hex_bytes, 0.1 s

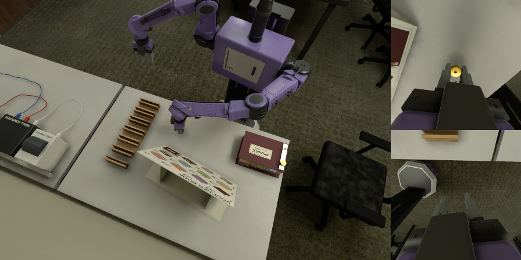R -251 847 835, 1 100 0, -99 0 16, 42. L -67 1016 499, 0 100 0, 9 0 100, 25. Base. Camera 1048, 1 90 44, 100 -1 0

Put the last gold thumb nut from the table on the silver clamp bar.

8008008008008008008CF6C877B7A17EA7D4692D68800800800
